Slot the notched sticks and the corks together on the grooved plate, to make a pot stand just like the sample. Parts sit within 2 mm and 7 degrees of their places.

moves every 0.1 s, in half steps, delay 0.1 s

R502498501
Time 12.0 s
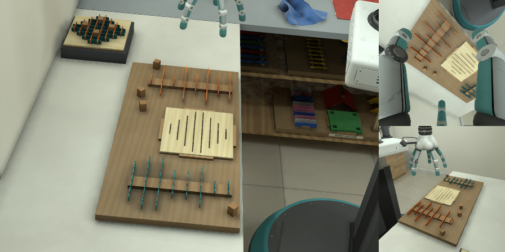C538 R528692612500600500475500403158t500410647i585472647m553573647r447573647l415472647e608569595

R502504501
R504518502e500518500
R504534502e500536500
R504546502e497546501
R502548501e495544502
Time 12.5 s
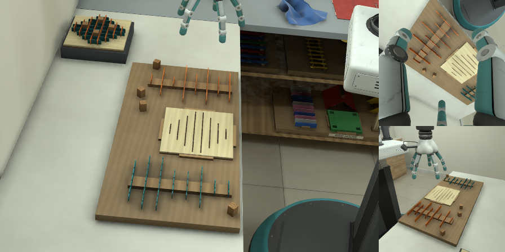C538 R528698612500600500475500403158t500410647i585472647m553573647r447573647l415472647e607573595

R502544501e497542501
R502540501e500542500
R504534502e503542499
R503522503e507536499
R501508503
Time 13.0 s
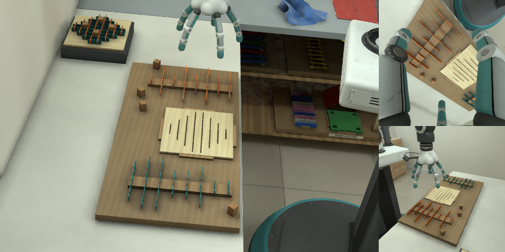C538 R528710612500600500475500403158t500410647i585472647m553573647r447573647l415472647e607585595

R502500501
hold
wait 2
Ri501500500l499500500
Ri507498497l493498497
Ri514496493l486496493
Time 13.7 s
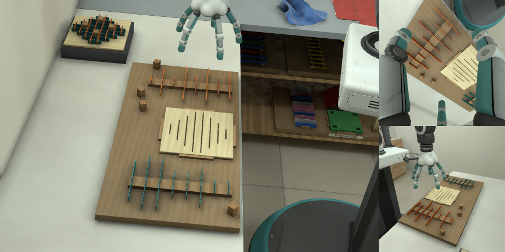C538 R528710612500600500475500403158t500410647i586472647m553573647r447573647l414472647e608587595

Ri523493485l477493485
Ri519494487l481494487
hold
Ri507497494l493497494
hold
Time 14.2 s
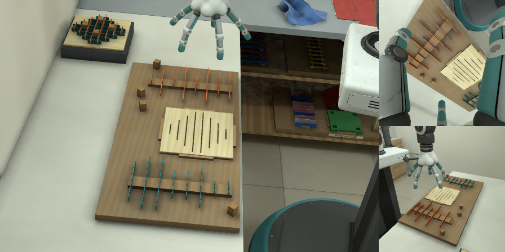C538 R528710612500600500475500403158t500410647i609465633m553573647r447573647l391465633e608587595

hold
R505500489500504500500t500503500m498498500r502498500
R506504476500510500500t500506500m496495500r504495500
R508506465500514500500t500509500m495493500r505493500
R509508458500516500500t500510500m494492500r506492500
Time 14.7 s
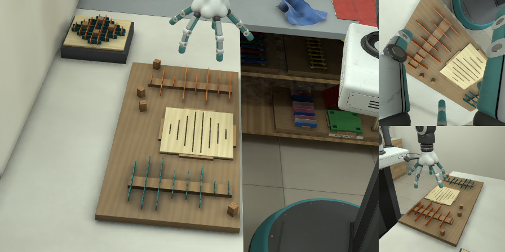C538 R528710609500600500472500404157t500413647i612463630m551570647r449570647l388463630e608587594

R509508452499518502500t500510500m494492500r506492500
R509508447499522502500t500507500m494491500r506491500
R512510440500524500500t500505500m494491500r506491500
R511512433500526500500t500505500m494491500r506491500
R511514427498528499500t500506500m494491500r506491500
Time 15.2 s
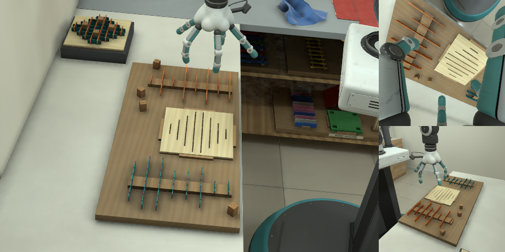C538 R530713596500600501455501411127t500427647i612463630m542557647r458557647l388463630e609586589

R515516424497530501500t500507500m493491500r507491500
R514516421499532502500t500508500m493491500r507491500
R515514419499532502500t500508500m493491500r507491500
R515514419498530499500t500508500m493491500r507491500
R514514421498530499500t500508500m493491500r507491500
